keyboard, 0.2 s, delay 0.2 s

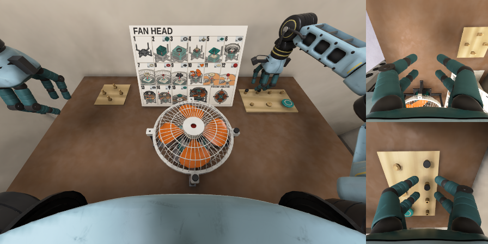R 353 382 450, 0 100 0, 0 0 100, 30, tips 19 -23 131, 19 23 131, -19 23 131, -19 -23 131. L -349 248 222, 0 100 0, 3 0 100, 36, tips 19 26 131, 19 -26 131, -19 -26 131, -19 26 131. Base. Head 0 57. Camera 445, 0 84 54, 100 0 0

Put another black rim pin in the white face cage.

R> f8 s1 x19 thumb 0 12 0 index 0 -12 0 middle 0 -12 0 ring 0 12 0
